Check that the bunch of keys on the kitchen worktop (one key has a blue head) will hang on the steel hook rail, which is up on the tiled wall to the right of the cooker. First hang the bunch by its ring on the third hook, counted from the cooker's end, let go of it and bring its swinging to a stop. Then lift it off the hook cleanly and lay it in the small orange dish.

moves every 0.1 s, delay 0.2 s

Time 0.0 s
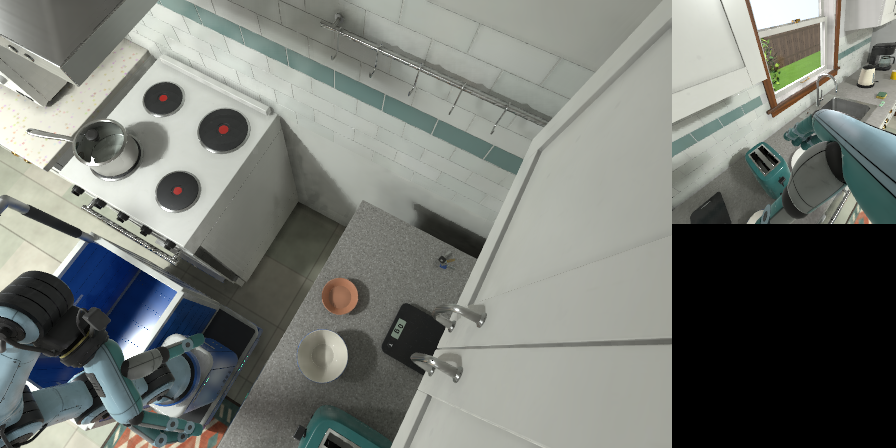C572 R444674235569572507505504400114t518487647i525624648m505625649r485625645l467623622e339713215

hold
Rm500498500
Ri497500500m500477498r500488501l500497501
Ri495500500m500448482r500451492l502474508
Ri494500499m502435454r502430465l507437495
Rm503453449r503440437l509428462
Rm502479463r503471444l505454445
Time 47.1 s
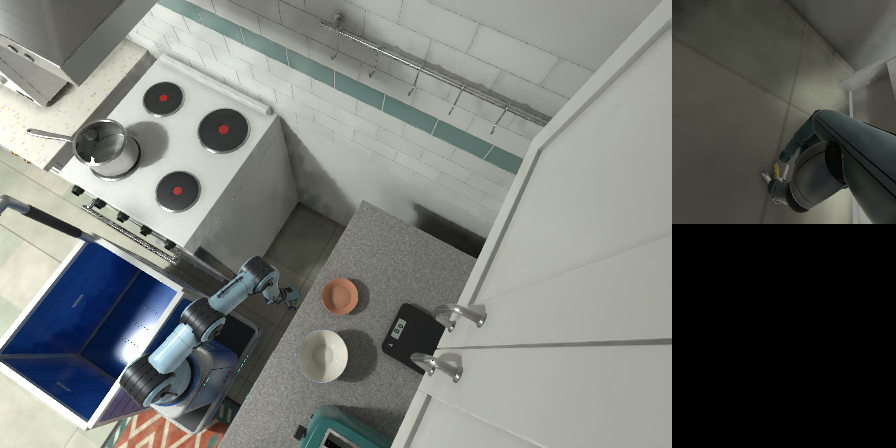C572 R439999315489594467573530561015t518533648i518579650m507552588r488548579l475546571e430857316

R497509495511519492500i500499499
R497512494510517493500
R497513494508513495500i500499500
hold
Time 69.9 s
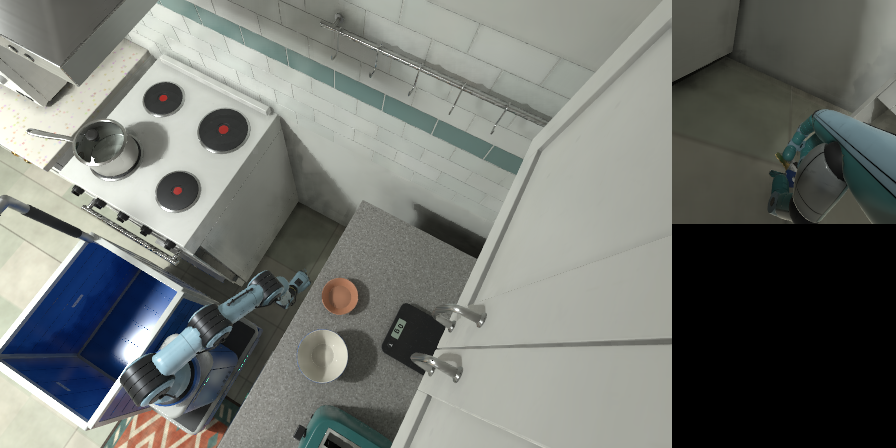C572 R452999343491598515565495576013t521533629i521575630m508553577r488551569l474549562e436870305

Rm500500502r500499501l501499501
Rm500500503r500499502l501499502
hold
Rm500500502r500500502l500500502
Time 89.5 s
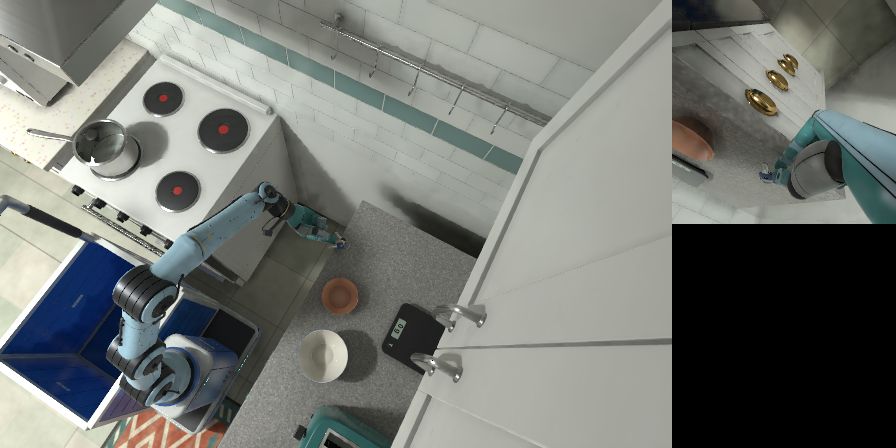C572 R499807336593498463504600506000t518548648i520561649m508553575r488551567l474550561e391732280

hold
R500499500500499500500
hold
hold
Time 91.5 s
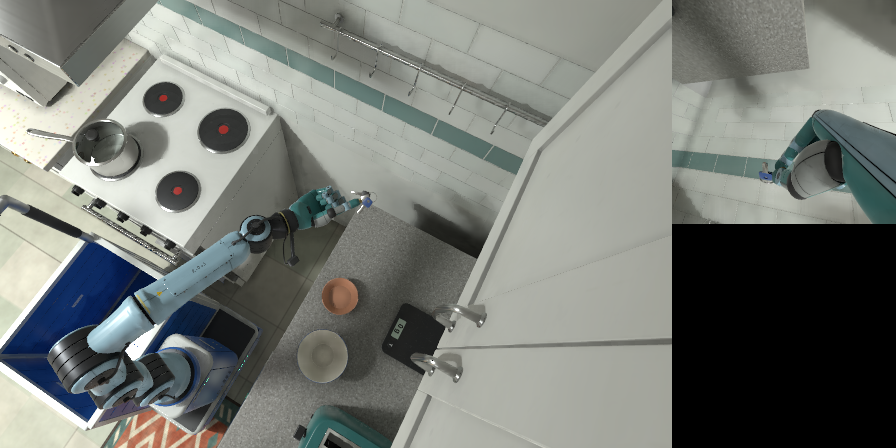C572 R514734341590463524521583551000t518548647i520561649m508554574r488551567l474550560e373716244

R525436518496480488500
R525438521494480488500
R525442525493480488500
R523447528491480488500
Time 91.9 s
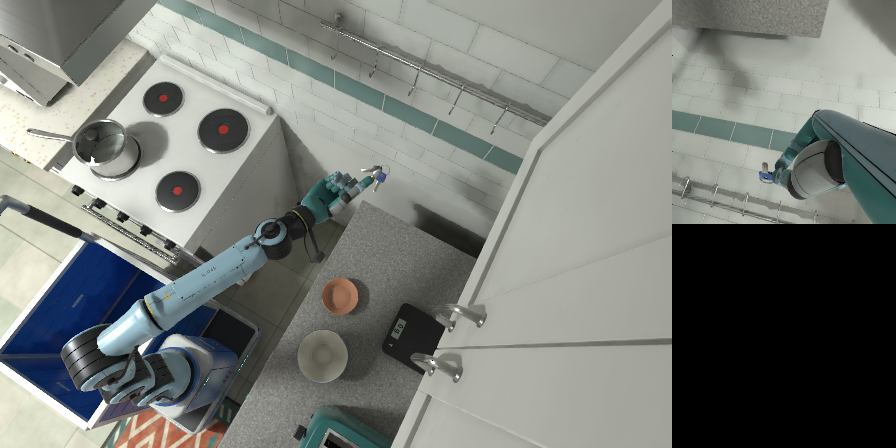C572 R521713347577453543520582554000t518548647i520561649m508554574r488551567l474550560e379716245

R521454531490480488500
R518460533490481487500
R515468533491484488500
R512475531493488490500
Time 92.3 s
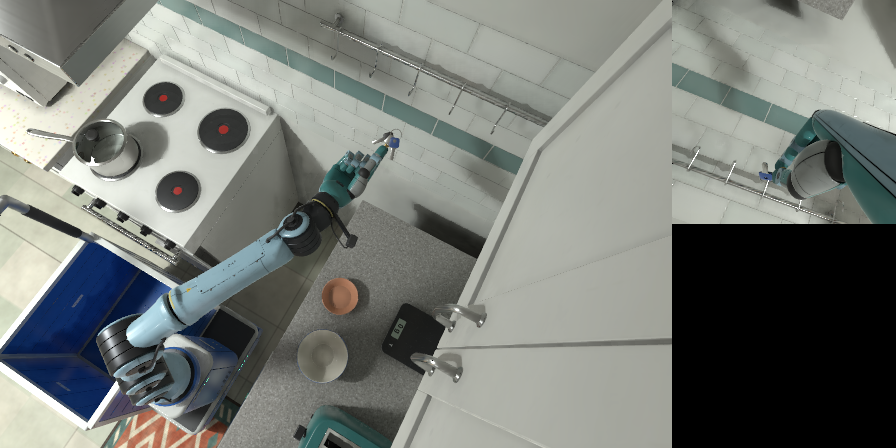C572 R528696357558449563519584550000t518548647i520561649m508554574r488551567l474550560e392721251

R507485521496492493500
R503492511
hold
hold
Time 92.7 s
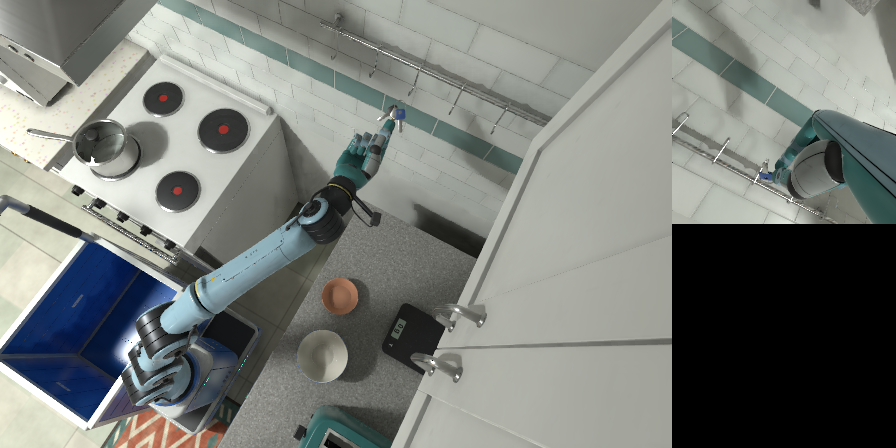C572 R530689367544450574521586546000t518548647i520561649m508554574r488551567l474550560e407729259

hold
hold
R507500509
R513500518
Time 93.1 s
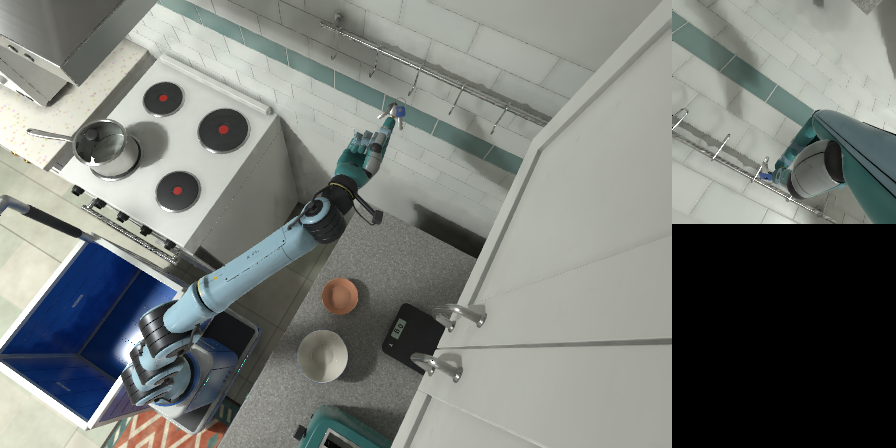C572 R530688367543449575521586546000t518548647i520561649m508554574r488551567l474550560e409730260

R517502525
R515504524
R510504518
R506507512
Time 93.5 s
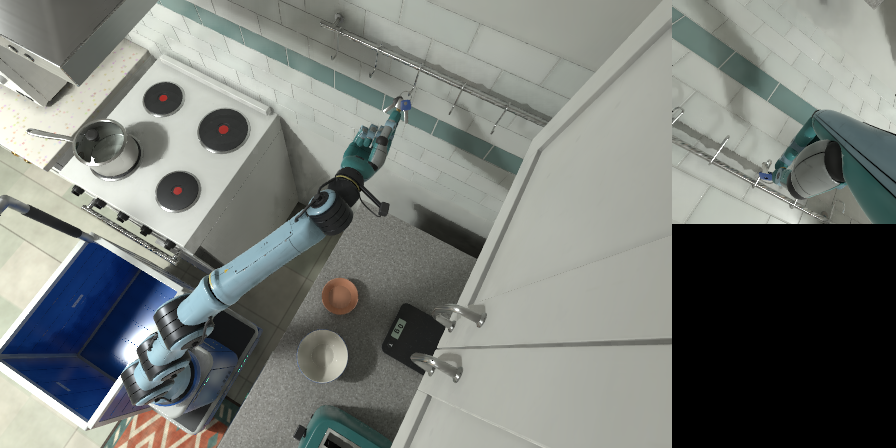C572 R534689373543449575521586546000t518548647i520561649m508554574r488551567l474550560e414735264

R503509507502500498500
R502511504504500497500
R502513504508500495500
R503515504511500494500
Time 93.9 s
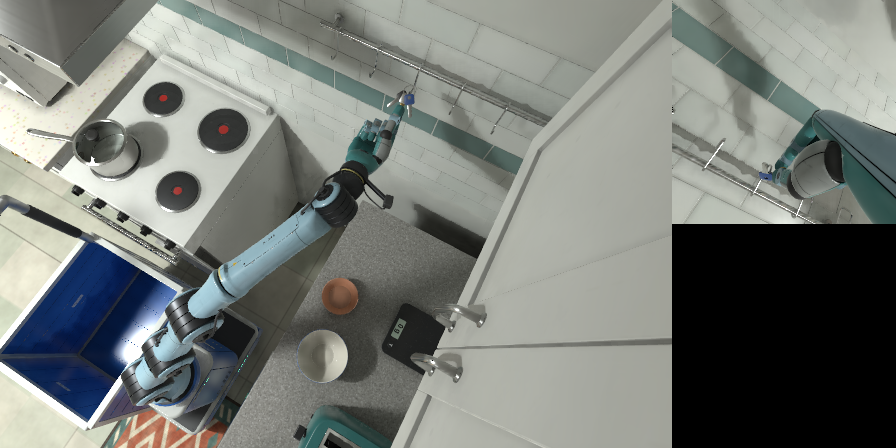C572 R536691377543448574522585547000t518548647i520561649m508554574r488551567l474550560e418739269

R504517506513500492500
R505516507515500491500
R506516509516500490500
R507514510517501490500
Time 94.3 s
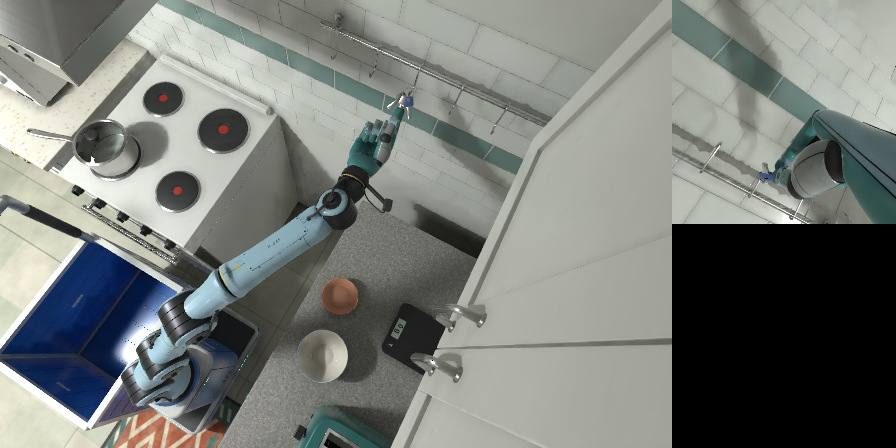C572 R537695379538437567528577557000t518548647i520561649m508554574r488551567l474550560e415736267

R508513512518501489500
R509513513520501488500
R510512514521500487500
R509510513520500487500
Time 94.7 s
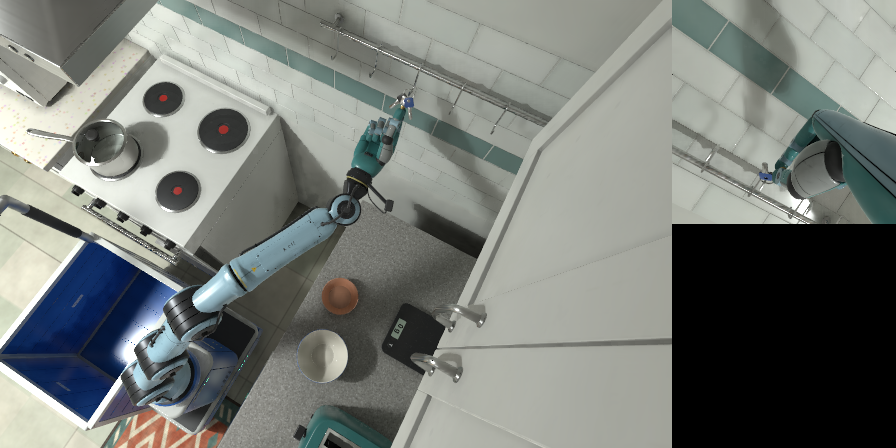C572 R539699382530421554535562570000t518548647i520561649m508554574r488551567l474550560e417739270

R508508512519501488500
R507507512518501489500
R505505510515500491500e521532523
hold
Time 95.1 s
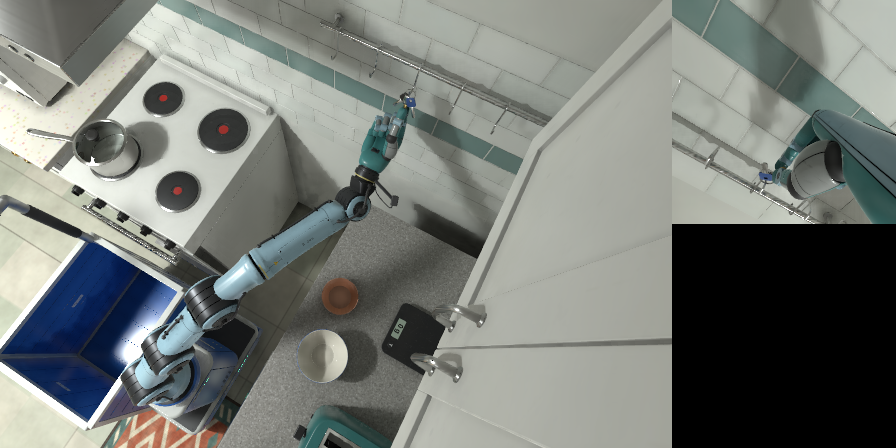C572 R542702385519408535543540581000t518548647i520561649m508554574r488551567l474550560e425749278

hold
R499499500502500498500
hold
hold
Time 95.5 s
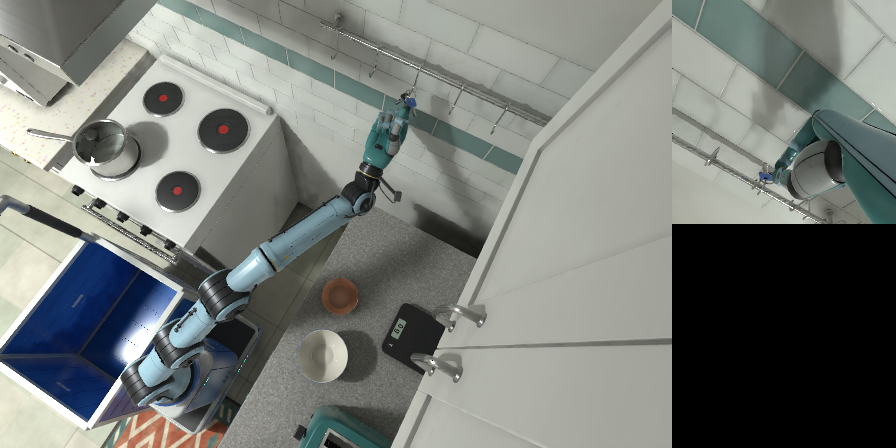C572 R542703387514404525545529585000t518548647i520561649m508554574r488551567l474550560e430757284

hold
hold
hold
Rt503513495i502487495
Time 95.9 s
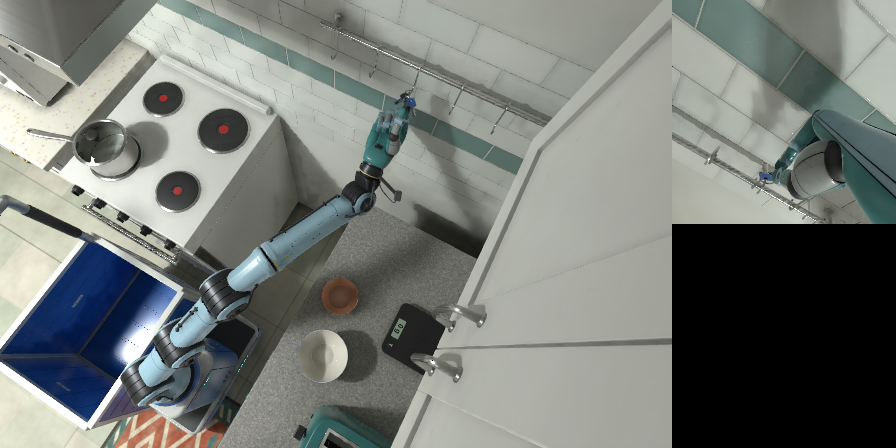C572 R542703387513404524545528585000t518548647i520561649m508554574r488551567l474550560e430758284

Rt500499500i500499500
Ri500501500
hold
Rt500500499i500501500
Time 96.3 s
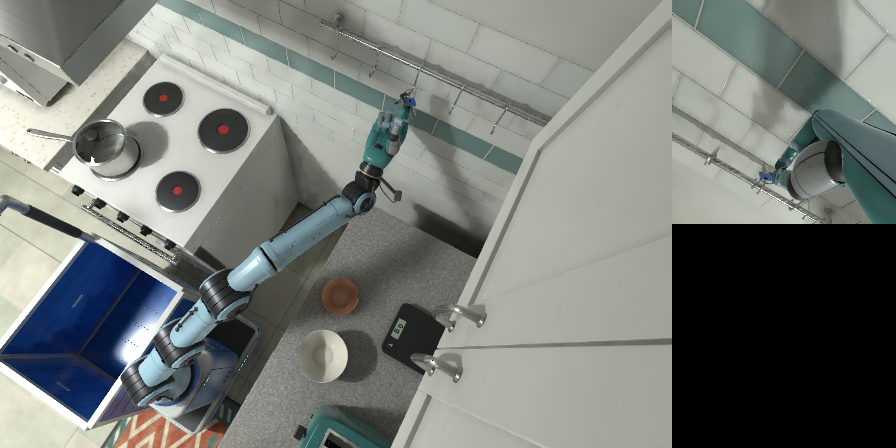C572 R542703387513404524545528585000t518546648i520563650m508554574r488551567l474550560e430758284

hold
Rt500496500i499505499m500500501r500500501l500500501
Rt501490501i499511499m500500502r500500504l500499502
Rt500490501i498512499m500498508r500497507l501497506
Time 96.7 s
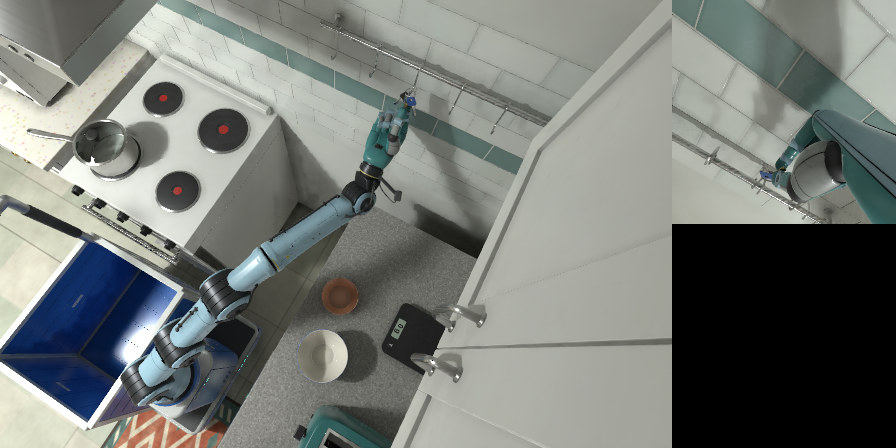C572 R542703387513404524545528585000t518545647i519564650m508554574r488551567l474550560e430758284

Rt500495500i499507500m500499505r500499504l501496505
Rm500499508r500498506l501498506
Rt500501500m499500506r500499505l500500504
R500500500t500498500i500501500m499500506r500498504
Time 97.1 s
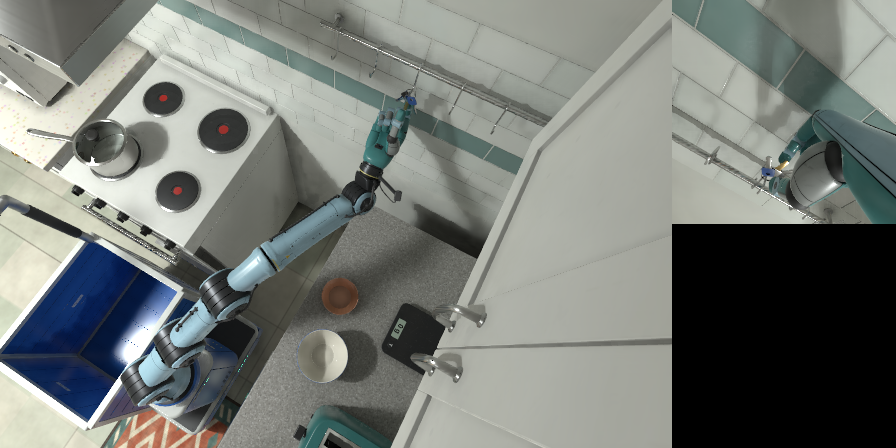C572 R542703387513404524545528585009t518536648i518575649m508552581r488549573l474546566e430758284

R501500502r500500502l501500502
R502500503t500496500i500504500m500500502r500500501l501500502
R502500505m500500502r500500501
R502502504t500497500i499503500
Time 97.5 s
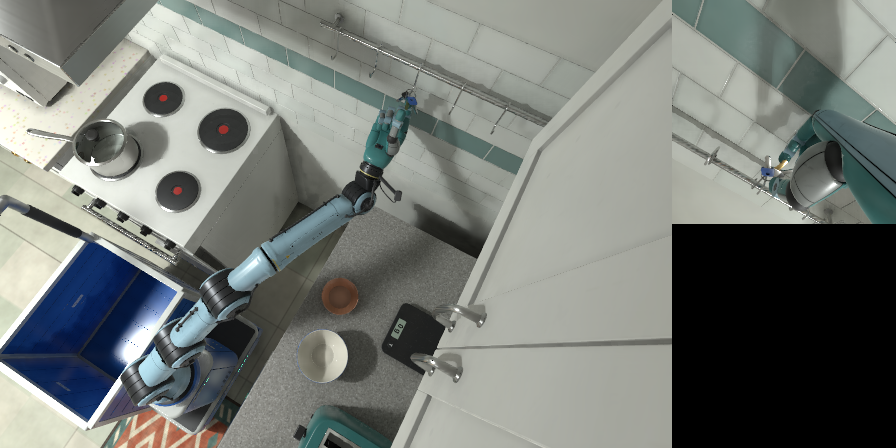C572 R543703387513404524545528585011t518535648i518576649m507552587r488548578l475547570e430758284

R501505502t500498500
R500511500
R499518499
R498523498
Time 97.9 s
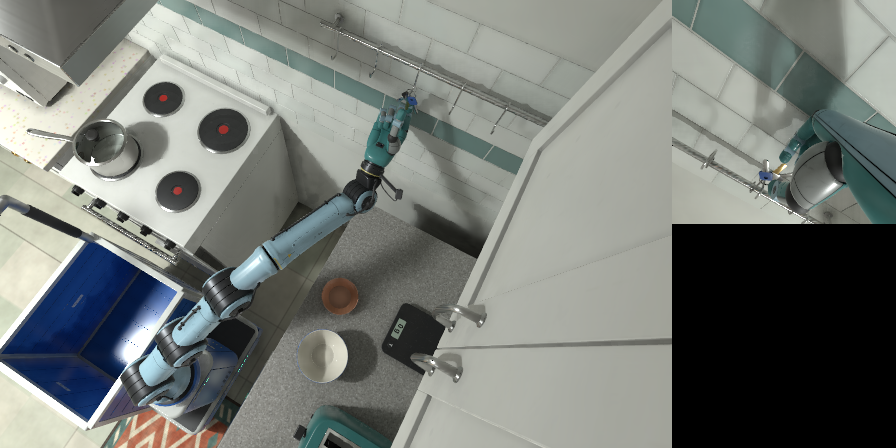C572 R543704388513404524545528585016t518532648i518579649m507552589r488548578l475547571e432760285

R498527497
R498524497
hold
R499505498500500500500
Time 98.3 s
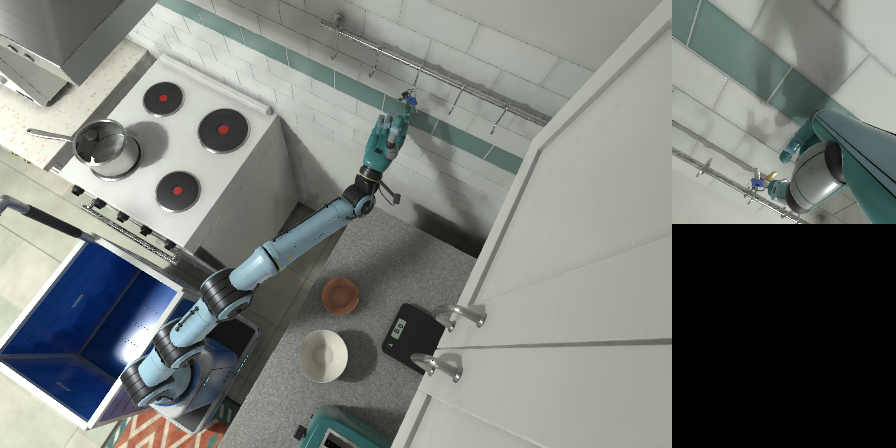C572 R543712388513404525545528585016t518532648i518579649m507552589r488548578l475547571e431759285

hold
hold
R500500500
hold
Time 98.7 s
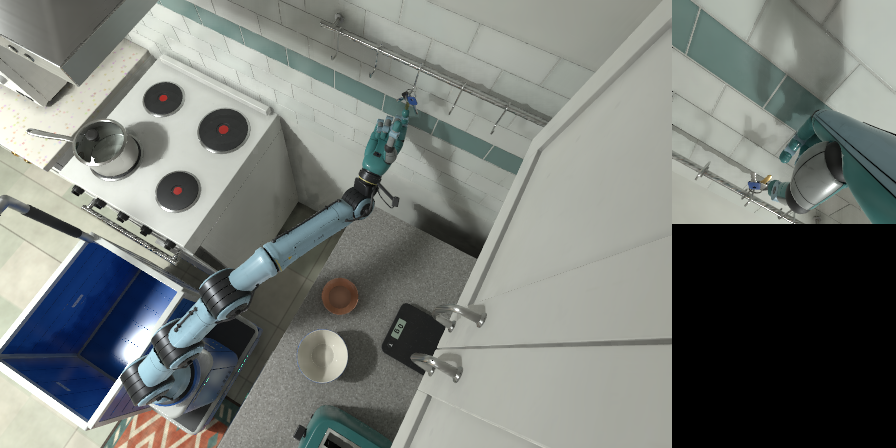C572 R542714387513404525545528585016t518532648i518579649m507552589r488548578l475547571e430758284

hold
hold
hold
hold
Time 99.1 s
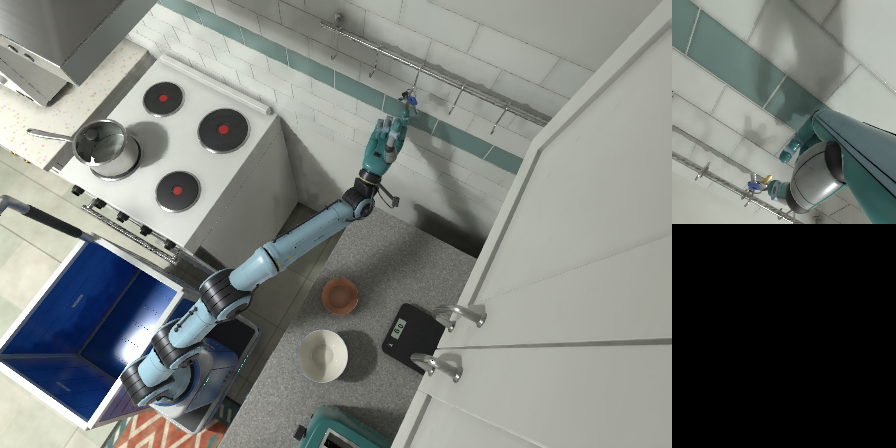C572 R543714387513404525545528585016t518532648i518579649m507552589r488548578l475547571e430758284

hold
hold
hold
hold
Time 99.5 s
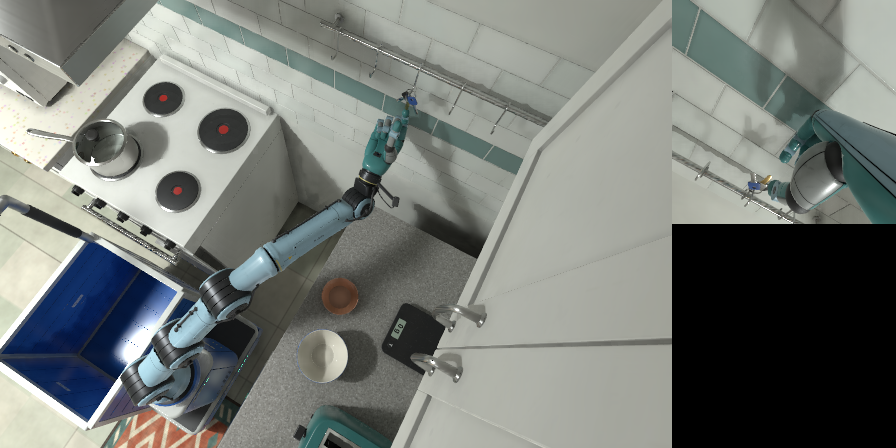C572 R543714387513404525545528585016t518532648i518579649m507552589r488548578l475547571e430758284

hold
hold
hold
hold
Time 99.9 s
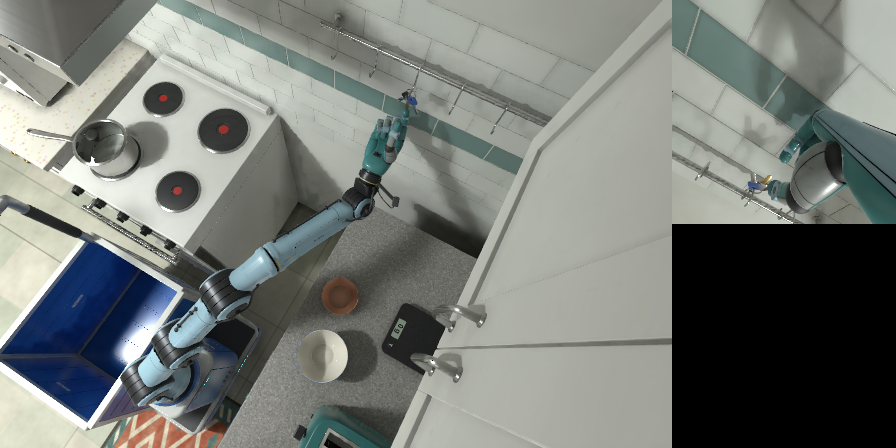C572 R543714387513404525545528585016t518532648i518579649m507552589r488548578l475547571e430758284

hold
hold
hold
hold
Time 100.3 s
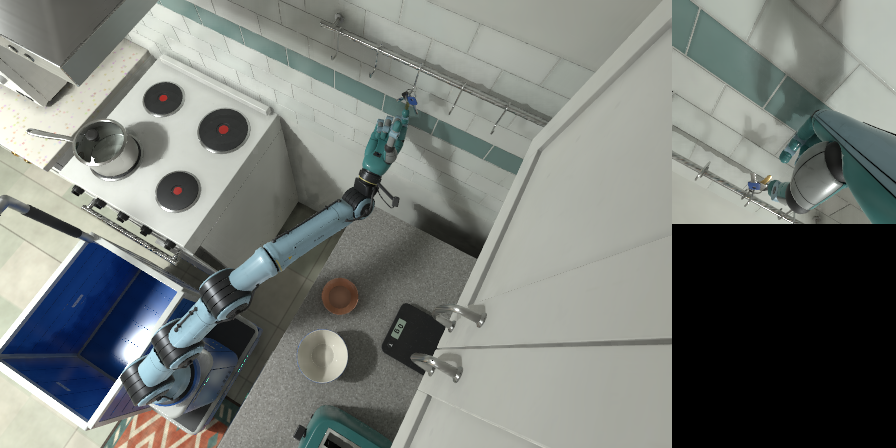C572 R543714387513404525545528585016t518532648i518579649m507552589r488548578l475547571e430758284

hold
hold
hold
R500492501t500501500i500500501
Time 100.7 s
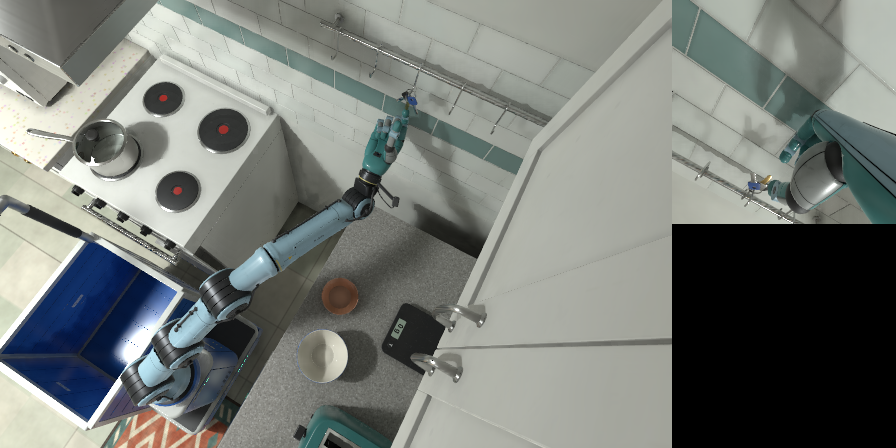C572 R543714387513404525545528585016t518532648i518579649m507552589r488548578l475547571e430758284

R501483501t501504499i501497499m500500499
R501476502t500501500i500499500
R501474501t500503500i500497500
R500478501t500502500i500497500l500500499
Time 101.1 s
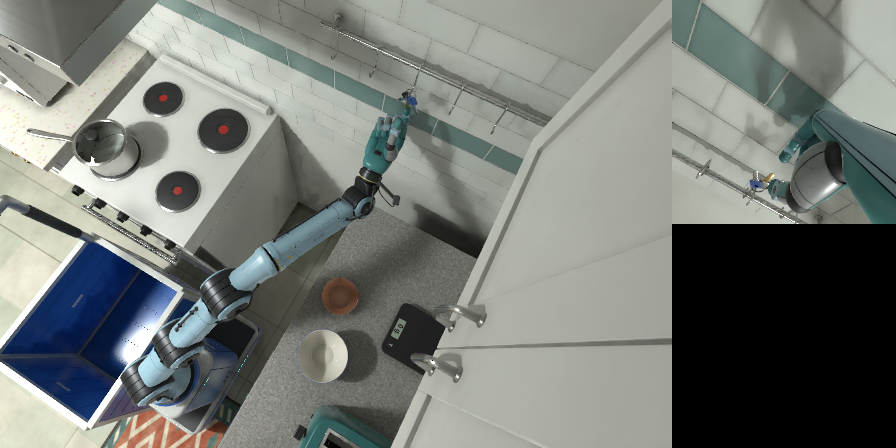C572 R543711387513404525545528585013t518534647i519578649m507552588r488548578l475547571e431758284

R499482500t501510497i501489497m500500497r500500497l500500497
R499490499t500501500i500499500m500500501r500500501l500499500
Rt500501501i500499501r500500501l500500501
R498498497
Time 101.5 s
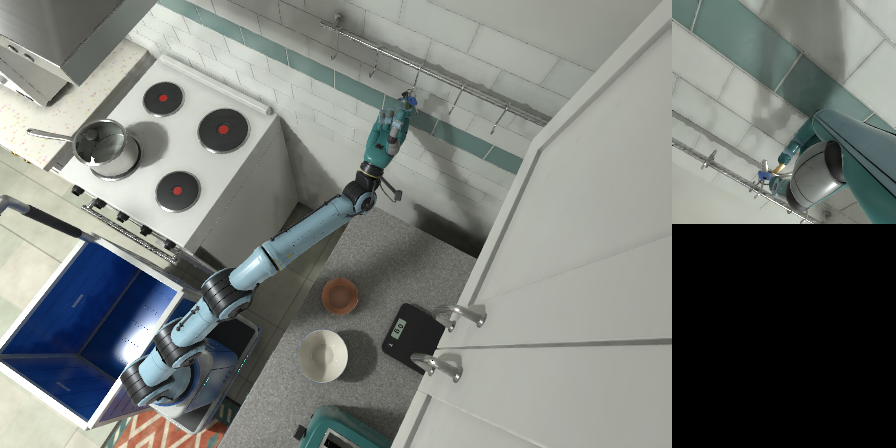C572 R543704388513404525545528585004t518539646i519571647m507552586r488548577l475547569e431759285

Rt500502501i500497501
Rt500504500i500496500
Rt500506498i500494498m500500499r500500499l501500499
Rt501514496i502486495m500500496r500500497l501500497
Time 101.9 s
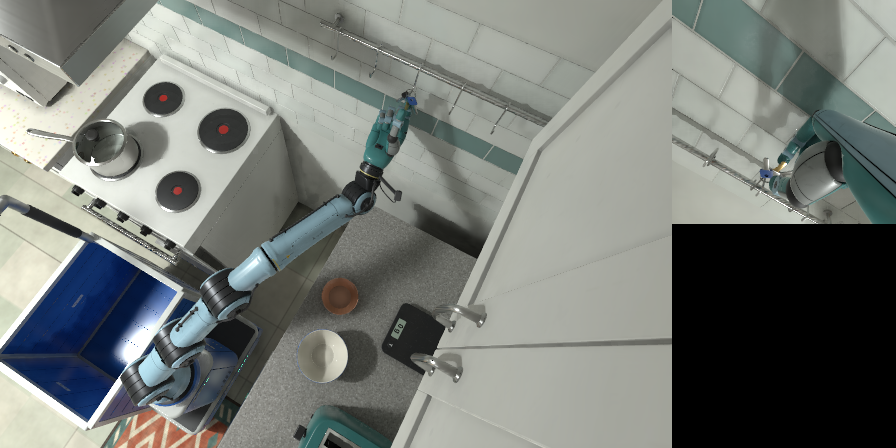C572 R542703387513404525545528585006t518538648i519572650m507552589r488548579l474547571e431758284

Rt500501500i500497500m499500500r499500500l501500500
Rt500499502m500500501r500500501l500500501
Rt500499500i500502500r500500501
Rt501514496i502487495m501500497r500501497l500500498
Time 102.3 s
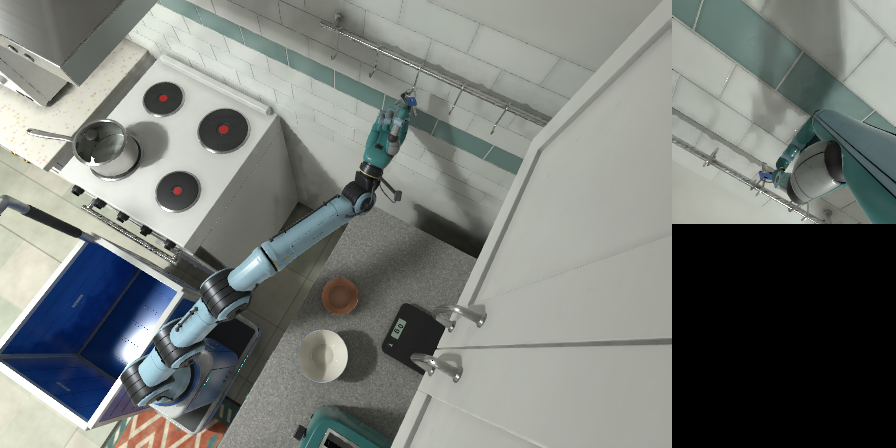C572 R542703387513404525545528585000t518545647i519565648m507552587r488548577l475547570e430758284

Rt502524490i504477490r500500496l501500497
Rt499497501i499505501m500500501r500500501l500500501
Rt500505498i499496498m500500501r500500501l500500501
Rt502514495i499487494m500500497r500501498l500501498
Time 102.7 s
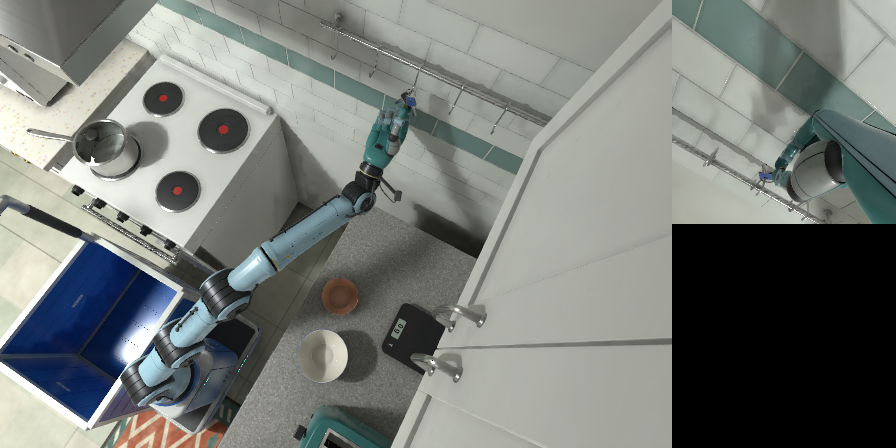C572 R542703387513404525545528585000t519548646i523562648m508552585r488548575l475547568e430758284

Rt504521492i503479491m500500496r500500496l501501497
Rt504520492i504481492m500500496l501501497
Rt504520492m500500496r500500497l501501497
Rt503520492i501480491r500500497
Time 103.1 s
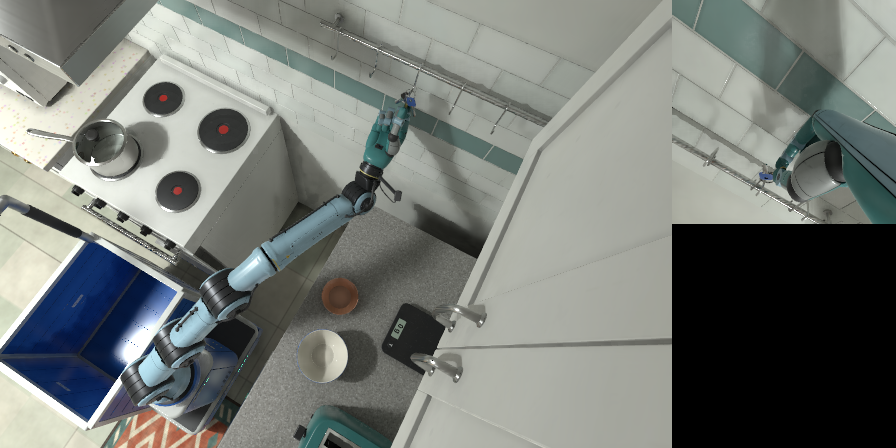C572 R542703387513404525545528585000t518549646i520563647m508552583r488548574l475547567e430758284

Rt503513494i494491495m500500496r500501497l500501497
Rt503507497m500500496r500501497l500500497
Rt505485507i496513506m500500509r500499508l500498507
Rt508487508i498511506
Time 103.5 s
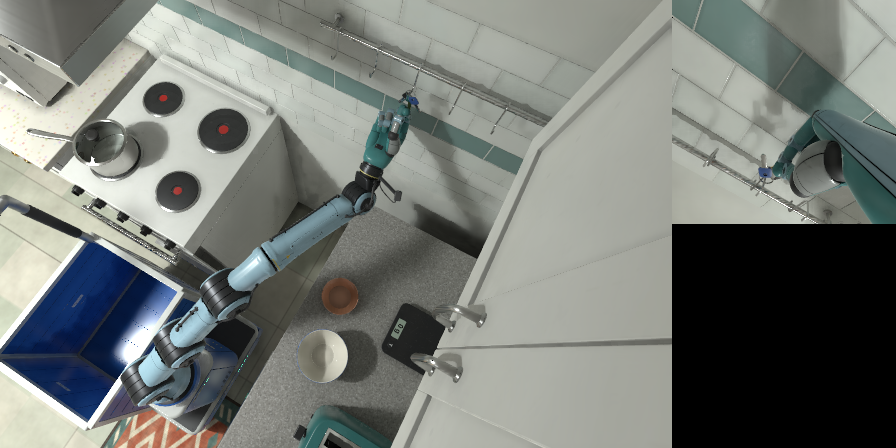C572 R542703387513404525545528585000t511563640i522552643m508552579r489549571l475549564e430758284

Rt506481507i497517506m500500505r500499505l500499504
R500501499t507480505i497518504m500500503r499501502l500500502
R500504499t508487505i498511504
R500507499t509489504i498511503
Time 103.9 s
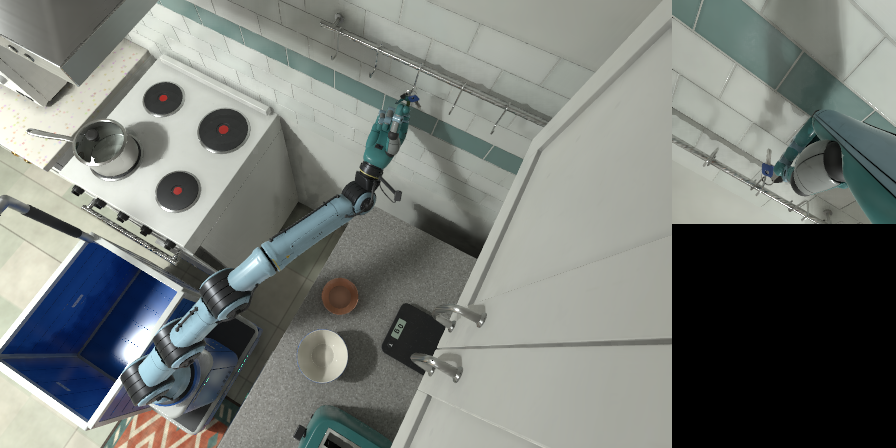C572 R542703387513404525545528585000t509557644i521556646m508552586r489547577l475546570e430758284

R500510500t503497501
R500512500t501494500i499506499
R500513501t501492500i499508500
R500513502t500491500i499509500
